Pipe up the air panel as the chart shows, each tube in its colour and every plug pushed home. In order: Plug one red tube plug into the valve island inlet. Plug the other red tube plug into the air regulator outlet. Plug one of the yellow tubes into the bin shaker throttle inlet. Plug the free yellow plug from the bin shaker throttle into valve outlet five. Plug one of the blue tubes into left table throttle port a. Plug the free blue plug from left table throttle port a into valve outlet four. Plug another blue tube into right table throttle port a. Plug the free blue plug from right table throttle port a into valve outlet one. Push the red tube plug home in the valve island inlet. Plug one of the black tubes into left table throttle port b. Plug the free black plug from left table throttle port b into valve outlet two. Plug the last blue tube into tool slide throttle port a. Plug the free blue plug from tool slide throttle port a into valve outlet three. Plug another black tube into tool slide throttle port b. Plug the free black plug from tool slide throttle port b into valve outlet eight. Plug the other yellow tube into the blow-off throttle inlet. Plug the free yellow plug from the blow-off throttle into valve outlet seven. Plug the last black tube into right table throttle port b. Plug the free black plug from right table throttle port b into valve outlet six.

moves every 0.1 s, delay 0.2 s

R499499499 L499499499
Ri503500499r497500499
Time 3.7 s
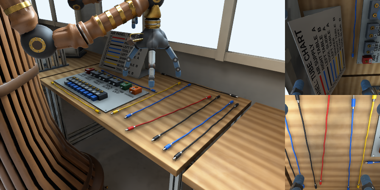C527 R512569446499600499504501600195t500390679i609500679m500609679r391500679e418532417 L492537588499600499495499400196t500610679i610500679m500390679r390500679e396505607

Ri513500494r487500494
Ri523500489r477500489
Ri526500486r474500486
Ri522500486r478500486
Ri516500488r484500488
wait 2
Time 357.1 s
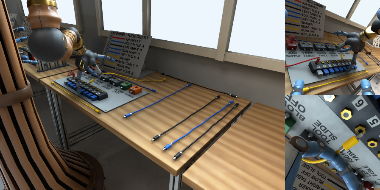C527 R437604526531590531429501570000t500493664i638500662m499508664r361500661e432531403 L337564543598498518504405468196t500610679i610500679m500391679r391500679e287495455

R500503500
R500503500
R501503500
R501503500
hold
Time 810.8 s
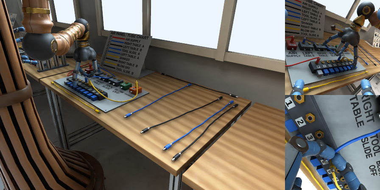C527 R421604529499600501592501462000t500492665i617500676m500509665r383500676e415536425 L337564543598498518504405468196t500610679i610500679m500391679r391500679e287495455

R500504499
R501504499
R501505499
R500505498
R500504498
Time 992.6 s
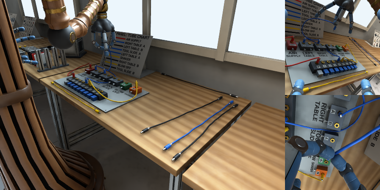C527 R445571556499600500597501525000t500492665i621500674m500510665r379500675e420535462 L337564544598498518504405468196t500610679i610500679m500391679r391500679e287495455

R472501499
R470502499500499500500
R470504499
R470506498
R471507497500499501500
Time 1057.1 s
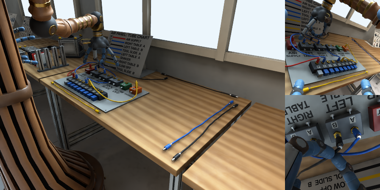C527 R433599576500600500528500596000t500491666i621500675m500509666r379500674e396527479 L337564544598498518504405468196t500610679i610500679m500391679r391500679e287495455

hold
hold
hold
hold
hold
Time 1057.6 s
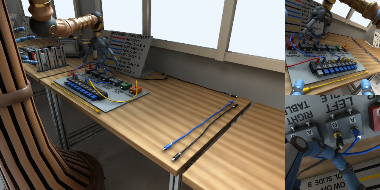C527 R433599576500600500528500596000t500491666i621500675m500509666r379500674e396527479 L337564544598498518504405468196t500610679i610500679m500391679r391500679e287495455

hold
hold
hold
hold
hold
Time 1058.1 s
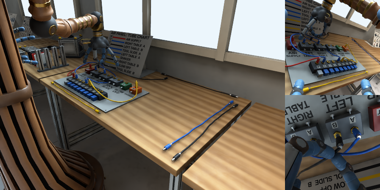C527 R433599576500600500528500596000t500491666i621500675m500509666r379500674e396527479 L337564544598498518504405468196t500610679i610500679m500391679r391500679e287495455

hold
hold
R501501499
R501502500
R501502499
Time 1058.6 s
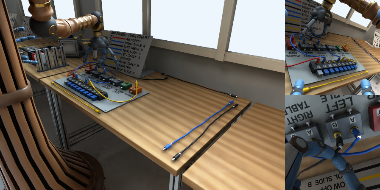C527 R433599576500600500528500596000t500491666i621500675m500509666r379500674e396527479 L337564544598498518504405468196t500610679i610500679m500391679r391500679e287495455

R502502499
R502502499
R501502499
hold
hold
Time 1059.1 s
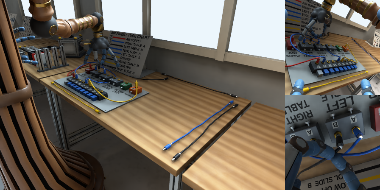C527 R433600576500600500528500596000t500491666i621500675m500509666r379500674e396527479 L337564544598498518504405468196t500610679i610500679m500391679r391500679e287495455

hold
hold
hold
hold
hold
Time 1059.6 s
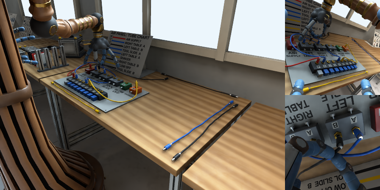C527 R433600576500600500528500596000t500491666i621500675m500509666r379500674e396527479 L337564544598498518504405468196t500610679i610500679m500391679r391500679e287495455

hold
hold
hold
hold
hold
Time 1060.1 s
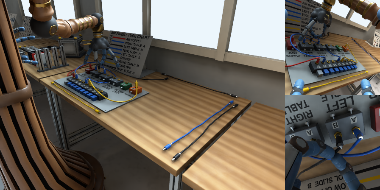C527 R433600576500600500528500596000t500491666i621500675m500509666r379500674e396527479 L337564544598498518504405468196t500610679i610500679m500391679r391500679e287495455

hold
hold
hold
hold
hold
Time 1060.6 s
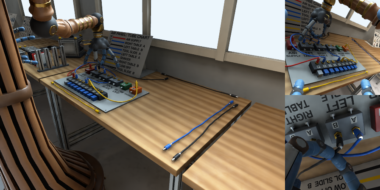C527 R433600576500600500528500596000t500491666i621500675m500509666r379500674e396527479 L337564544598498518504405468196t500610679i610500679m500391679r391500679e287495455

hold
hold
hold
hold
hold
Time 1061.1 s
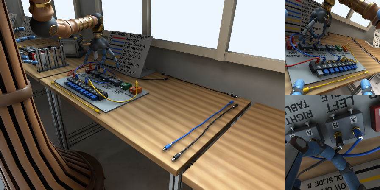C527 R433600576500600500528500596000t500491666i621500675m500509666r379500674e396527479 L337564544598498518504405468196t500610679i610500679m500391679r391500679e287495455

hold
hold
hold
hold
hold
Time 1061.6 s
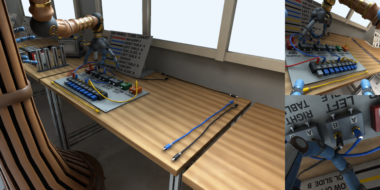C527 R433600576500600500528500596000t500491666i621500675m500509666r379500674e396527479 L337564544598498518504405468196t500610679i610500679m500391679r391500679e287495455

hold
hold
hold
hold
hold
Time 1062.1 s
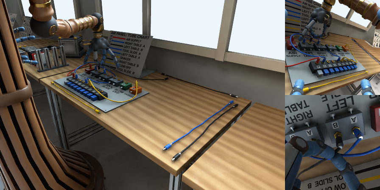C527 R433600576500600500528500596000t500491666i621500675m500509666r379500674e396527479 L337564544598498518504405468196t500610679i610500679m500391679r391500679e287495455

hold
hold
hold
hold
hold
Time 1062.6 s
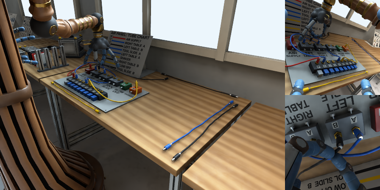C527 R433600576500600500528500596000t500491666i621500675m500509666r379500674e396527479 L337564544598498518504405468196t500610679i610500679m500391679r391500679e287495455

hold
hold
hold
hold
hold
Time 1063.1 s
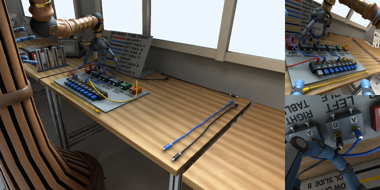C527 R433600576500600500528500596000t500491666i621500675m500509666r379500674e396527479 L337564544598498518504405468196t500610679i610500679m500391679r391500679e287495455

hold
hold
hold
hold
hold
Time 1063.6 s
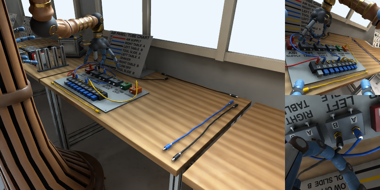C527 R433600576500600500528500596000t500491666i621500675m500509666r379500674e396527479 L337564544598498518504405468196t500610679i610500679m500391679r391500679e287495455

hold
hold
hold
hold
R501500498
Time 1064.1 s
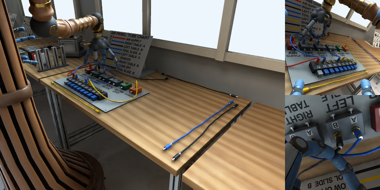C527 R433600576500600500528500596000t500491666i621500675m500509666r379500674e396527479 L337564544598498518504405468196t500610679i610500679m500391679r391500679e287495455

hold
R501500499
R500500500
hold
hold
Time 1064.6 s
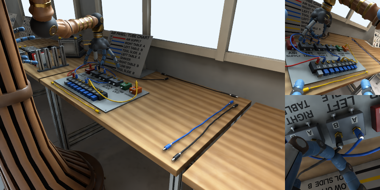C527 R433601576500600500528500596000t500491666i621500675m500509666r379500674e396527479 L337564544598498518504405468196t500610679i610500679m500391679r391500679e287495455

hold
hold
hold
hold
hold
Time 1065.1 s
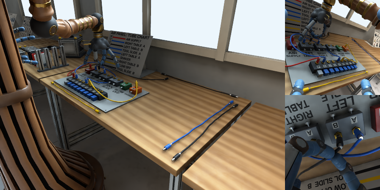C527 R433601576500600500528500596000t500491666i621500675m500509666r379500674e396527479 L337564544598498518504405468196t500610679i610500679m500391679r391500679e287495455

hold
hold
hold
hold
hold
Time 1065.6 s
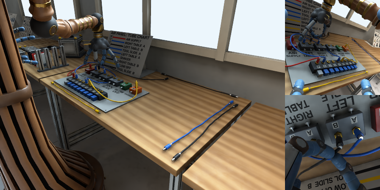C527 R433601576500600500528500596000t500491666i621500675m500509666r379500674e396527479 L337564544598498518504405468196t500610679i610500679m500391679r391500679e287495455

hold
hold
hold
hold
hold
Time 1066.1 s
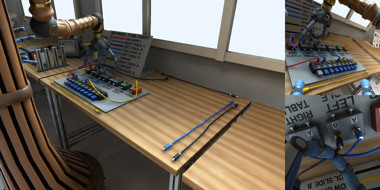C527 R433601576500600500528500596000t500491666i621500675m500509666r379500674e396527479 L337564544598498518504405468196t500610679i610500679m500391679r391500679e287495455

hold
hold
hold
hold
hold
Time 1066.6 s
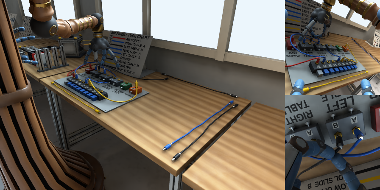C527 R433601576500600500528500596000t500491666i621500675m500509666r379500674e396527479 L337564544598498518504405468196t500610679i610500679m500391679r391500679e287495455

hold
hold
R501499499
hold
hold
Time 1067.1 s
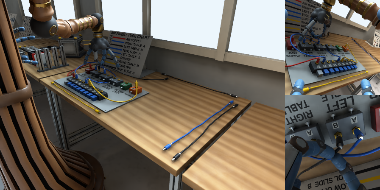C527 R433601576500600500528500596000t500491666i621500675m500509666r379500674e396527479 L337564544598498518504405468196t500610679i610500679m500391679r391500679e287495455

R501500499
hold
hold
hold
hold
